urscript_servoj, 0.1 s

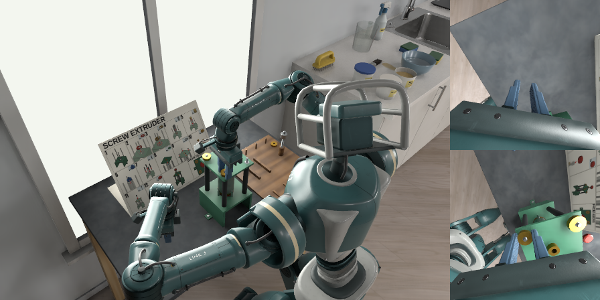R joints 115 -5 -89 87 115 -90 7, 332 118 250, 0 0 -100, 100 -8 0, 27. L joints 115 79 -123 124 -92 80 101, 352 340 85, 1 0 -100, 84 -54 1, 22. Torso joints 357. Base. Camera -268 654 1090, 55 -49 -68, -65 -76 2
servoj([2.0035, -0.0888, -1.5533, 1.5265, 2.0028, -1.5715, 0.1278]) # right
rq_move(192) # right
servoj([2.0042, 1.3857, -2.1469, 2.1695, -1.5995, 1.3928, 1.7609]) # left
rq_move(204) # left
set_torso([0.357])
set_base([0.000, 0.000, 0.0000])

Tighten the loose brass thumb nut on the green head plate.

servoj([2.0640, -0.0878, -1.6081, 1.5292, 2.0615, -1.5250, 0.5657]) # right
rq_move(255) # right
servoj([2.0064, 1.3850, -2.1452, 2.1703, -1.5974, 1.3960, 1.7621]) # left
set_torso([0.356])
